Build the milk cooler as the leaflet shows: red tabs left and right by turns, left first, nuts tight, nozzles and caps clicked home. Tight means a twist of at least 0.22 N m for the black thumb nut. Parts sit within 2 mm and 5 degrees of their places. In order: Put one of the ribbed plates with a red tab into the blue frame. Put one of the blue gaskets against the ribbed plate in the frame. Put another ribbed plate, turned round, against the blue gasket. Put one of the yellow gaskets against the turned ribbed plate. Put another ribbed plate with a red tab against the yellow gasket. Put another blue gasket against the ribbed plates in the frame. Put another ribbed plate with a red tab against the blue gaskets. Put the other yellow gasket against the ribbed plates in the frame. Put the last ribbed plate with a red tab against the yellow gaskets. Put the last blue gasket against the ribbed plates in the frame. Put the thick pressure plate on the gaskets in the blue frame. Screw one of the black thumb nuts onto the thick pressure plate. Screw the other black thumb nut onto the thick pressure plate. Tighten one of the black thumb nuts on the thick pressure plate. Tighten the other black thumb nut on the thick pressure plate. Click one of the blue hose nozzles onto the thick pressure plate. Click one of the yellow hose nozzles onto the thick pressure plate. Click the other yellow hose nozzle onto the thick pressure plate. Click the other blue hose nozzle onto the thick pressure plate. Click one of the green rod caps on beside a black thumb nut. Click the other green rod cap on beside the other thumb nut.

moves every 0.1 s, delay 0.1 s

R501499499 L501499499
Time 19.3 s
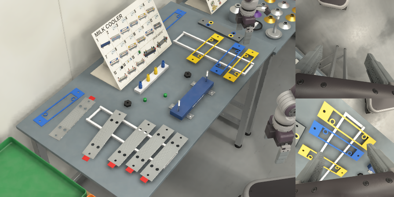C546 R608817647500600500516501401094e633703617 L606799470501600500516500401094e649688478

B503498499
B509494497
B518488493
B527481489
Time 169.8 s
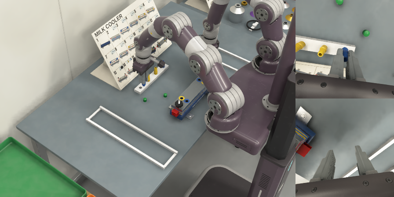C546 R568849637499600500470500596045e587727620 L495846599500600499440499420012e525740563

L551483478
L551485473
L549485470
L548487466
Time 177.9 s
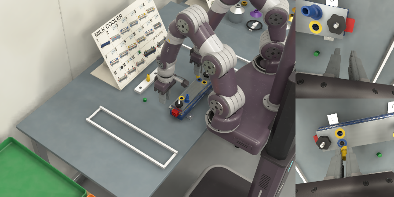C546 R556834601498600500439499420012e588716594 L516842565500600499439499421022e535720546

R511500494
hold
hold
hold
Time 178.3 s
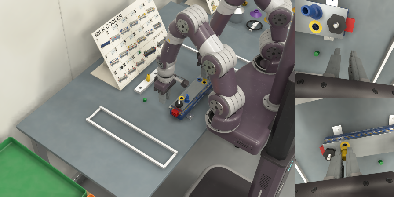C546 R562835598499600500440499420012e591715593 L516842566500600499439499421022e535720546

R500504500
R500510500
R500511499
R500509499
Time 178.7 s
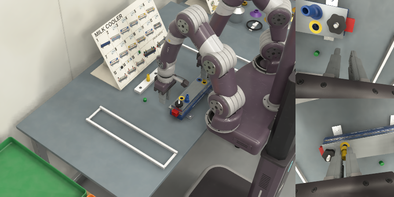C546 R561837598500600500440500420012e589716593 L516842566500600499439499421022e535720546

R501509500
R501510500
R501509500
hold
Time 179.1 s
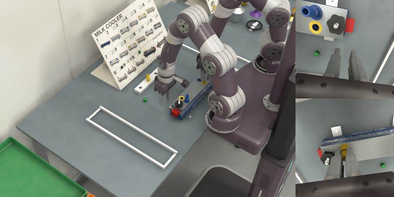C546 R561840598499600500439499420012e586718594 L516842565500600499439499421022e535720546

hold
R501502499 L497500509
R501501499500500500510 L493500520
R501501500500500500500 L489501531
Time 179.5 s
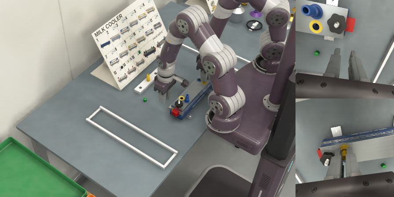C546 R561840598499600500439500420012e586718594 L515842567500600499439499421022e535721547

R501499500 L486501539501500500505
R500489499 L484501546
R501480499 L483501549
R501479499 L483502551
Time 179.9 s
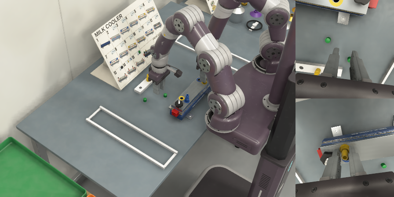C546 R561839598499600500439500420022e588717593 L509843583501600499439499421027e533727555

R501483499 L483502550
R501490500500501500500 L484502545
L486503539
L490506527
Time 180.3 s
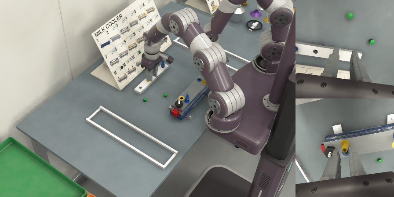C546 R562832598499600500439500421022e594713592 L501844605501600499439499421027e530737565

L494508516
L498505507
hold
hold
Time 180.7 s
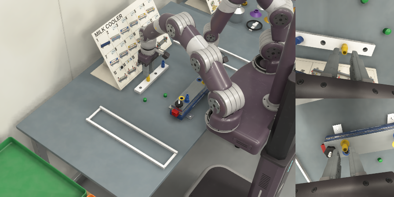C546 R561832598499600500439500421022e594713592 L498847613500600499439499420027e528745570

hold
L500505499500499500500
L500510499
L500512499
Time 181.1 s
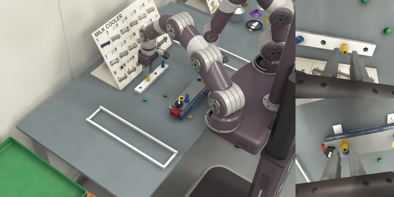C546 R562832598499600500439500421022e594713592 L498848613500600499440500420027e528745570

L500511499
L501510499
L501509499
hold
